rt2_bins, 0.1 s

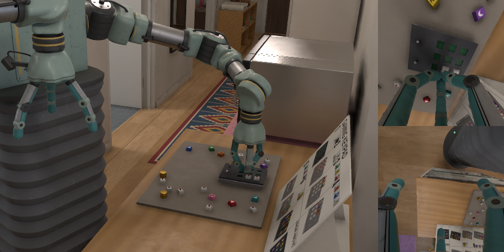R 354 -143 319, 0 0 -100, 0 100 0, 142, tips 0 -82 147, 71 41 147, -71 41 147. L 489 389 61, 0 0 -100, 34 94 0, 3, tips 0 10 145, 8 -4 145, -8 -4 145. Base. Camera 1136 -648 690, -59 71 -38, 76 65 4

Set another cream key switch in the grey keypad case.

0 128 128 128 128 128 128 0 128 128 128 128 128 128 128 128 128 121 115 131 128 128 132 205 128 128 128 128 128 128 128 128 128 128 128 128
